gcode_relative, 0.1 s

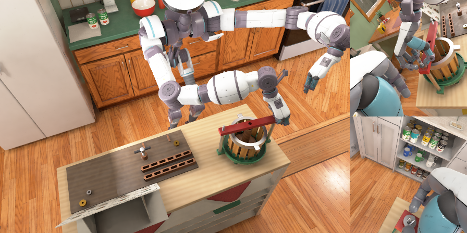R 823 192 249, -24 22 -95, 97 4 -23, 15, tips 24 33 133, 26 82 135, 9 55 84. L 793 366 357, 0 0 -100, -46 89 0, 23, tips 22 -28 153, 22 -88 155, 9 -54 92. Base. Camera 1396 -500 1252, -60 18 -78, 36 93 -6

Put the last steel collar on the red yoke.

T1 G91 G1 X0.0 Y0.0 Z0.0 A0.0 B0.0 C0.0 S16.4
T1 M100 (middle) 0.0 -1.0 1.4
T2 G91 G1 X0.0 Y0.0 Z0.0 A0.0 B0.0 C0.0 S22.3
